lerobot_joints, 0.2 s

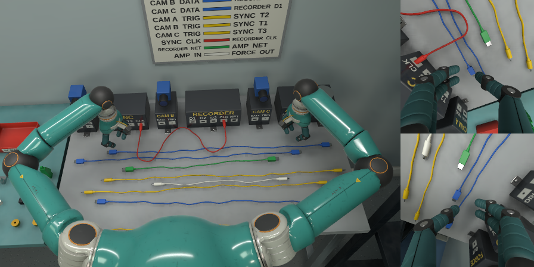R joints 89 91 -50 97 94 -94 -2, 521 -406 872, 3 -4 -100, 84 54 1, 28, tips 0 -23 146, 12 22 146, -12 22 147. L joints 100 69 -52 103 89 -103 23, 531 226 877, 4 3 -100, -83 55 -1, 28, tips 0 23 145, 12 -22 147, -12 -22 147. Torso joints 349. Base. Camera -201 -72 1913, 58 0 -81, -4 -100 -3
{"right_j1.pos": 89.5, "right_j2.pos": 91.0, "right_j3.pos": -50.5, "right_j4.pos": 97.4, "right_j5.pos": 93.9, "right_j6.pos": -94.3, "right_j7.pos": -2.1, "right_grip.pos": 22, "right_thumb_x.pos": 0.0, "right_thumb_y.pos": -23.1, "right_thumb_z.pos": 145.9, "right_index_x.pos": 11.5, "right_index_y.pos": 21.8, "right_index_z.pos": 146.4, "right_middle_x.pos": -11.5, "right_middle_y.pos": 22.1, "right_middle_z.pos": 146.7, "left_j1.pos": 99.9, "left_j2.pos": 68.5, "left_j3.pos": -52.0, "left_j4.pos": 102.7, "left_j5.pos": 89.1, "left_j6.pos": -102.9, "left_j7.pos": 23.1, "left_grip.pos": 22, "left_thumb_x.pos": 0.0, "left_thumb_y.pos": 22.9, "left_thumb_z.pos": 145.3, "left_index_x.pos": 11.5, "left_index_y.pos": -21.8, "left_index_z.pos": 146.8, "left_middle_x.pos": -11.5, "left_middle_y.pos": -22.0, "left_middle_z.pos": 147.0, "t1.pos": 348.8, "forward.pos": 0.0, "left.pos": 0.0, "turn_left.pos": 0.0}

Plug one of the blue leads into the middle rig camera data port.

{"right_j1.pos": 87.6, "right_j2.pos": 93.3, "right_j3.pos": -50.1, "right_j4.pos": 92.2, "right_j5.pos": 95.4, "right_j6.pos": -93.8, "right_j7.pos": 0.1, "right_grip.pos": 22, "right_thumb_x.pos": 0.0, "right_thumb_y.pos": -23.9, "right_thumb_z.pos": 145.8, "right_index_x.pos": 11.5, "right_index_y.pos": 22.0, "right_index_z.pos": 146.4, "right_middle_x.pos": -11.5, "right_middle_y.pos": 22.6, "right_middle_z.pos": 146.6, "left_j1.pos": 99.1, "left_j2.pos": 69.3, "left_j3.pos": -51.4, "left_j4.pos": 101.5, "left_j5.pos": 89.8, "left_j6.pos": -102.9, "left_j7.pos": 30.1, "left_grip.pos": 22, "left_thumb_x.pos": 0.0, "left_thumb_y.pos": 22.8, "left_thumb_z.pos": 145.2, "left_index_x.pos": 11.5, "left_index_y.pos": -22.0, "left_index_z.pos": 146.7, "left_middle_x.pos": -11.5, "left_middle_y.pos": -21.6, "left_middle_z.pos": 147.0, "t1.pos": 348.8, "forward.pos": 0.2, "left.pos": 0.0, "turn_left.pos": 0.0}
